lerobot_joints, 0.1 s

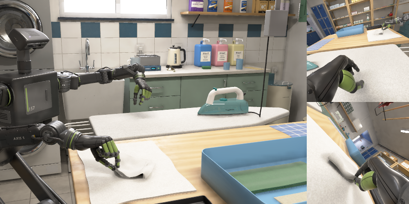R joints 71 45 -59 67 70 -26 -17, 741 -303 34, 63 0 -78, 69 46 56, 0, tips 14 39 123, 17 53 124, 7 45 63, -10 43 56, -22 42 51. L joints 80 80 -66 98 119 -60 -2, 469 323 70, -5 -46 -89, -91 38 -14, 17, tips 15 -24 124, 15 -69 125, 6 -43 74, -10 -40 66, -21 -39 60. Torso joints 280. Camera 1248 -1046 462, -44 87 -24, 89 45 1
{"right_j1.pos": 70.9, "right_j2.pos": 44.7, "right_j3.pos": -59.3, "right_j4.pos": 66.9, "right_j5.pos": 70.2, "right_j6.pos": -26.5, "right_j7.pos": -16.8, "right_grip.pos": 0, "right_thumb_x.pos": 13.9, "right_thumb_y.pos": 39.3, "right_thumb_z.pos": 122.9, "right_index_x.pos": 16.8, "right_index_y.pos": 52.9, "right_index_z.pos": 123.7, "right_middle_x.pos": 6.8, "right_middle_y.pos": 44.9, "right_middle_z.pos": 63.1, "right_ring_x.pos": -10.1, "right_ring_y.pos": 43.1, "right_ring_z.pos": 56.2, "right_little_x.pos": -22.0, "right_little_y.pos": 41.5, "right_little_z.pos": 51.3, "left_j1.pos": 79.7, "left_j2.pos": 80.4, "left_j3.pos": -66.2, "left_j4.pos": 98.3, "left_j5.pos": 118.5, "left_j6.pos": -60.2, "left_j7.pos": -2.3, "left_grip.pos": 18, "left_thumb_x.pos": 14.8, "left_thumb_y.pos": -24.3, "left_thumb_z.pos": 124.2, "left_index_x.pos": 15.4, "left_index_y.pos": -69.2, "left_index_z.pos": 125.3, "left_middle_x.pos": 6.3, "left_middle_y.pos": -43.5, "left_middle_z.pos": 74.0, "left_ring_x.pos": -9.8, "left_ring_y.pos": -40.1, "left_ring_z.pos": 66.2, "left_little_x.pos": -21.3, "left_little_y.pos": -39.0, "left_little_z.pos": 59.7, "t1.pos": 279.8}

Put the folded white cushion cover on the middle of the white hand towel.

{"right_j1.pos": 70.9, "right_j2.pos": 44.6, "right_j3.pos": -58.6, "right_j4.pos": 65.3, "right_j5.pos": 76.0, "right_j6.pos": -27.0, "right_j7.pos": -20.6, "right_grip.pos": 0, "right_thumb_x.pos": 18.0, "right_thumb_y.pos": 60.0, "right_thumb_z.pos": 113.9, "right_index_x.pos": 20.4, "right_index_y.pos": 34.4, "right_index_z.pos": 114.5, "right_middle_x.pos": 6.9, "right_middle_y.pos": 45.0, "right_middle_z.pos": 63.5, "right_ring_x.pos": -10.3, "right_ring_y.pos": 42.8, "right_ring_z.pos": 56.6, "right_little_x.pos": -21.7, "right_little_y.pos": 41.5, "right_little_z.pos": 51.3, "left_j1.pos": 79.7, "left_j2.pos": 80.4, "left_j3.pos": -66.2, "left_j4.pos": 98.3, "left_j5.pos": 118.5, "left_j6.pos": -60.2, "left_j7.pos": -2.3, "left_grip.pos": 18, "left_thumb_x.pos": 14.7, "left_thumb_y.pos": -24.0, "left_thumb_z.pos": 124.2, "left_index_x.pos": 15.2, "left_index_y.pos": -69.5, "left_index_z.pos": 125.3, "left_middle_x.pos": 6.3, "left_middle_y.pos": -43.5, "left_middle_z.pos": 74.1, "left_ring_x.pos": -9.9, "left_ring_y.pos": -40.6, "left_ring_z.pos": 65.5, "left_little_x.pos": -20.6, "left_little_y.pos": -39.0, "left_little_z.pos": 59.1, "t1.pos": 279.8}
